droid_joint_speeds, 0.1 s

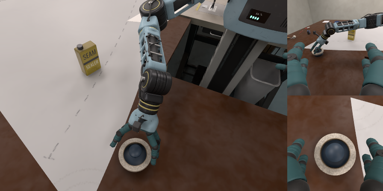R joints 67 40 -71 72 51 -53 125, 702 -264 842, 63 2 -77, 4 -100 0, 112, tips 19 -66 130, 19 67 129, -19 66 130, -19 -67 129. L joints 16 24 -4 128 -90 69 -126, 435 51 1061, 27 -96 -13, -96 -26 -5, 112, tips 19 66 131, 19 -66 131, -19 -66 131, -19 66 131. Torso joints 630. Camera 862 -184 1363, -56 -22 -80, -41 91 4

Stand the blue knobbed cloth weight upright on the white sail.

[-0.41, 0.42, 0.11, 0.71, -1.00, 0.48, 0.81, 0.11, 0.000, 0.054, 0.002, 0.000, -0.048, 0.001, 0.000, -0.042, 0.001, 0.000, 0.048, 0.001, 0.00, 0.00, 0.00, -0.01, 0.00, 0.00, 0.00, 0.00, 0.000, 0.000, 0.000, 0.000, 0.000, 0.000, 0.000, 0.000, 0.000, 0.000, 0.000, 0.000, 0.000]
